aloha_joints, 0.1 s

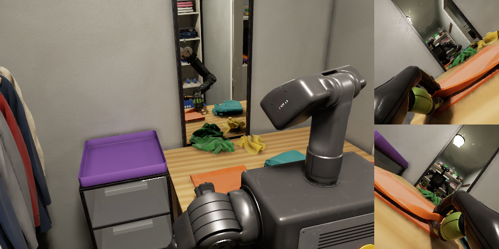R joints 23 36 -50 97 -43 -29 87, 577 -137 823, 70 17 -70, 68 17 72, 2, tips 16 42 122, 21 59 125, 4 57 124, -13 54 121, -28 56 109. L joints 23 28 -55 100 -45 -47 83, 560 94 825, 71 -8 -70, -69 7 -72, 1, tips 15 -40 124, 22 -56 126, 4 -56 126, -13 -50 122, -27 -52 109. Torso joints 405. Base. Camera -396 346 1580, 90 -17 -40, -22 -97 -6
[0.393, 0.493, -0.956, 1.741, -0.794, -0.814, 1.449, 0.01, 0.015, -0.040, 0.124, 0.022, -0.056, 0.126, 0.004, -0.056, 0.126, -0.013, -0.050, 0.122, -0.027, -0.052, 0.109, 0.393, 0.630, -0.874, 1.694, -0.759, -0.514, 1.513, 0.02, 0.016, 0.042, 0.122, 0.021, 0.059, 0.125, 0.004, 0.057, 0.124, -0.013, 0.054, 0.121, -0.028, 0.056, 0.109, 0.405, 0.000, 0.000, 0.000]

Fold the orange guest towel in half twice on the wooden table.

[0.397, 0.495, -0.955, 1.745, -0.786, -0.815, 1.442, 0.00, 0.016, -0.056, 0.118, 0.021, -0.045, 0.121, 0.004, -0.052, 0.123, -0.013, -0.050, 0.122, -0.027, -0.052, 0.109, 0.402, 0.632, -0.878, 1.695, -0.746, -0.517, 1.506, 0.00, 0.017, 0.051, 0.118, 0.020, 0.052, 0.123, 0.004, 0.055, 0.123, -0.013, 0.054, 0.121, -0.028, 0.056, 0.109, 0.405, 0.000, 0.000, 0.000]
